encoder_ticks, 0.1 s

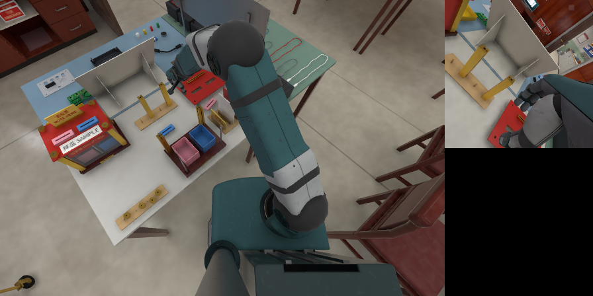R joints -33 46 91 5 -12, 600 366 1036, 8 -9 -99, 74 68 0, 52, tips 15 13 124, 21 80 126, 4 80 125. Torso joints 788. Base. Head 0 66. Camera 0 173 1717, 41 0 -91, 0 -100 0
1668,2573,3085,2107,1917,52,15,13,124,21,80,126,4,80,125,788,0,0,2048,2047,2798

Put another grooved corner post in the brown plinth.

1651,2659,2919,2184,1931,52,15,13,124,21,81,126,4,80,125,788,0,0,2048,2047,2798
